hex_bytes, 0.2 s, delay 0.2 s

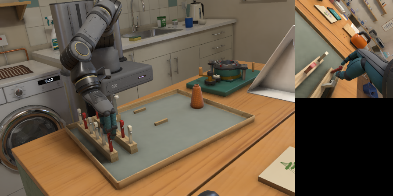R -128 318 601, 0 100 0, 56 0 -83, 13, tips 13 21 105, 13 58 105, 5 36 62. Base. Camera 1264, -3 36 93, 100 9 0

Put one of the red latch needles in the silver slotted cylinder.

800800800800800800EAE8048517FD8087C77FC800800800800800800
